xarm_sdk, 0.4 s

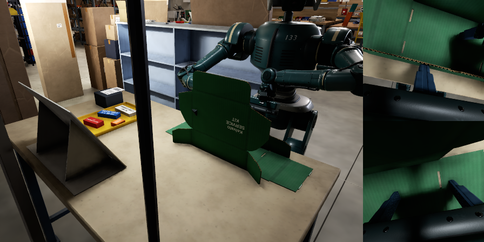R 473 -73 16, 16 0 -99, 1 -100 0, 104. L 362 75 73, 34 -1 -94, 2 -100 2, 0. Base. Camera 1195 443 527, -66 -61 -43, -67 74 -1
right.set_servo_cartesian([473.1, -72.5, 16.1, -180.0, -9.3, 0.8])
right.set_gripper_position(804)
left.set_servo_cartesian([362.1, 74.7, 73.1, 179.0, -19.6, 1.6])
left.set_gripper_position(0)
base.move(0.0, 0.0, 0.0)

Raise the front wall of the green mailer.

right.set_servo_cartesian([469.7, -75.3, 2.1, -180.7, -8.3, 1.7])
right.set_gripper_position(806)
left.set_servo_cartesian([396.7, 80.7, 42.8, 179.1, -19.9, 1.7])
base.move(-0.1, -0.1, 0.0)
